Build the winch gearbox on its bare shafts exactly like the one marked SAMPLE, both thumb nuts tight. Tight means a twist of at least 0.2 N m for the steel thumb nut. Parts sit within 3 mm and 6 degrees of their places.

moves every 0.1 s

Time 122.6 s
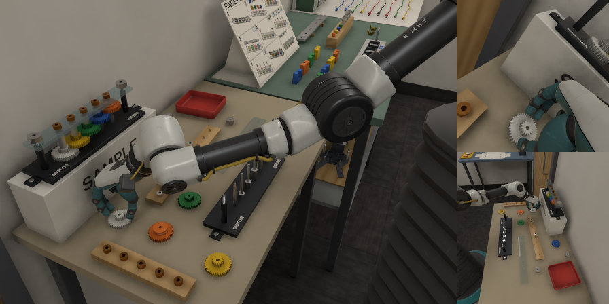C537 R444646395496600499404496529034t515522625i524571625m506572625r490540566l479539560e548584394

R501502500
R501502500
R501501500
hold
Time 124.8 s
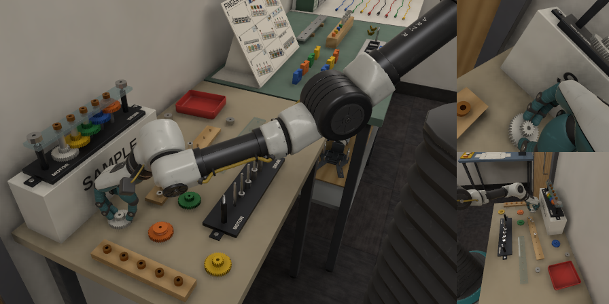C537 R443648395495600500404495529023t515522624i524560626m506560625r490540566l479539560e547582394

Ri500494500m500499500
Ri500494500m500501500
Ri500494499
Rt500505500i499497499m500498500r500500499
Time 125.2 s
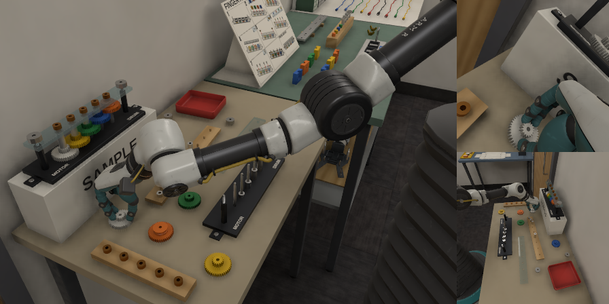C537 R443648395495600500404495529021t515521624i524554626m506560625r490540566l479539560e547582394

Ri499499499m500497499
R504501499t500502500i500501500m500499500
R504499500t501499499i500502500m500503500r500500501
R503498500t501495499i500504500m500506500r500500501
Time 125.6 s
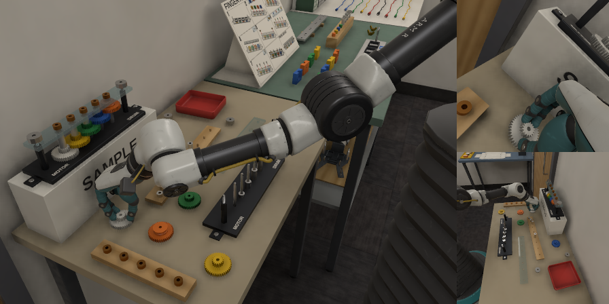C537 R444648395496600499404496529020t515522624i524555626m506559625r490540566l479539559e548583394

R502498500500500500500
R503498499t500499500
R504498498t500504501
R504498498t500506501
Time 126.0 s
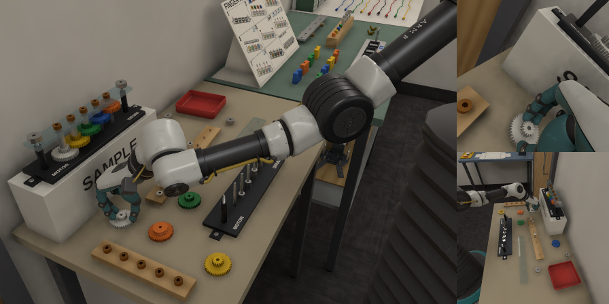C537 R444648395496600499404496529027t515519624i524559626m506563625r490540566l479539560e549584394

Rt500505500i500501500
hold
hold
Ri500500501
hold
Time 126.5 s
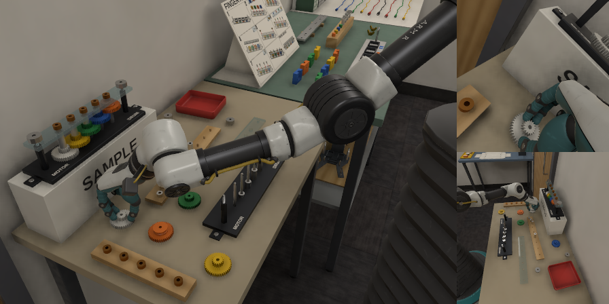C537 R445647394496600499404496529022t515524624i524559626m506563625r490540566l479539560e549584394

hold
R501498500
R501498501
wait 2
R502499500
Ri501501499
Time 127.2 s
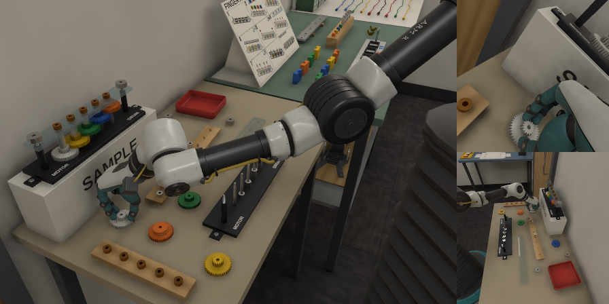C537 R445647395495600499404496529022t515524624i524559627m506563625r490540566l479539560e549585394

hold
R502500500
hold
hold
Ri499500500
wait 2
Ri500500501
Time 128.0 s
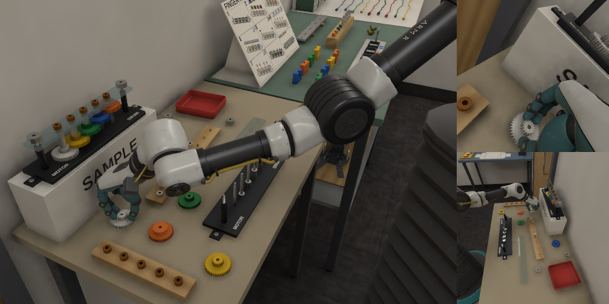C537 R445648395495600499404496529023t515524624i524560626m506563625r490540566l479539560e549585394

Rt500505501i500495500m500496501
Ri500494500
Rt499500500i500492499m500495500
Ri499498499m500494499
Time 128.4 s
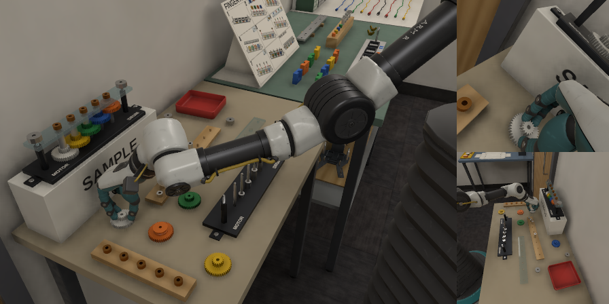C537 R445647395495600499404496529019t515524625i525557627m506560626r490540566l479539560e549585394

Rt500500499m500494500
Ri499500499m500495500
R502500499t501506499i499496499m500500499
Ri500497499m500500499r500500499
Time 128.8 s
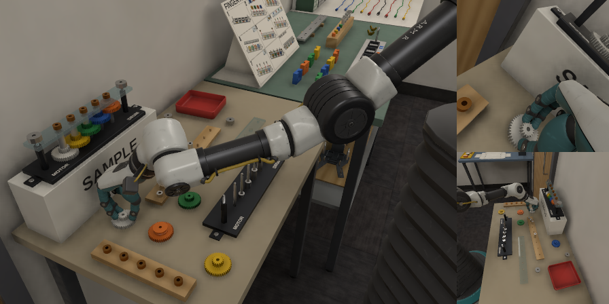C537 R445648395495600499404496529019t515522625i524556625m506555625r490540566l479539560e549585394

R502498499t500503500i500499500
R502496499t500499500i500502500m500500501r500500501
R501494499t500496500i500504500m500503500r500500501
R500493499t500494500i500506500m500505500
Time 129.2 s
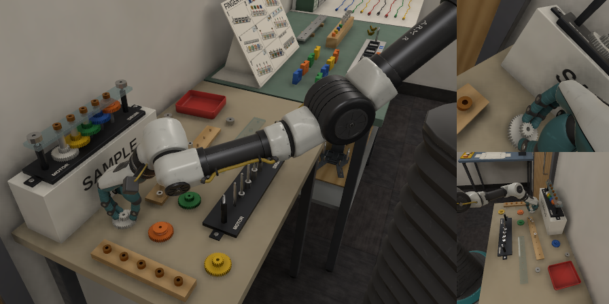C537 R445647395496600499404496529020t514521625i524557625m506557626r490540567l479539560e550585394

R501494499i500514500m500514500
R501495500t501501500
Rt501505500i500508500r500500499
hold
